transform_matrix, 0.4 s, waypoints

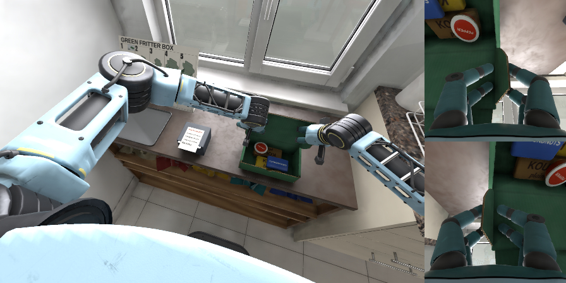R 573 -208 890, 53 5 -85, -11 99 0, 15, tips 18 -21 129, 19 10 126, -19 13 127, -19 -15 127. L 573 -5 890, 53 -4 -85, 9 100 0, 15, tips 19 21 129, 19 -10 126, -19 -12 126, -19 12 127. Base. Head 17 56. Camera 123 20 1407, 53 16 -83, 29 -96 0
right matrix: -0.840 -0.106 0.532 0.573 -0.092 0.994 0.053 -0.208 -0.534 -0.005 -0.845 0.890; gripper: 0.015; thumb: 0.018 -0.021 0.129; index: 0.019 0.010 0.126; middle: -0.019 0.013 0.127; ring: -0.019 -0.015 0.127
left matrix: -0.843 0.086 0.530 0.573 0.074 0.996 -0.042 -0.005 -0.532 0.004 -0.847 0.890; gripper: 0.015; thumb: 0.019 0.021 0.129; index: 0.019 -0.010 0.126; middle: -0.019 -0.012 0.126; ring: -0.019 0.012 0.127
base: 0.000 0.000 0.000
head: 0.299 0.979

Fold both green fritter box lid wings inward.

right matrix: -0.811 0.130 0.570 0.565 0.098 0.991 -0.085 -0.198 -0.577 -0.013 -0.817 0.893; gripper: 0.000; thumb: 0.018 -0.009 0.127; index: 0.019 0.000 0.123; middle: -0.019 0.003 0.125; ring: -0.019 0.005 0.121
left matrix: -0.806 -0.148 0.574 0.565 -0.117 0.989 0.091 -0.016 -0.581 0.006 -0.814 0.893; gripper: 0.000; thumb: 0.019 0.008 0.127; index: 0.019 0.000 0.124; middle: -0.019 0.000 0.124; ring: -0.019 -0.003 0.122
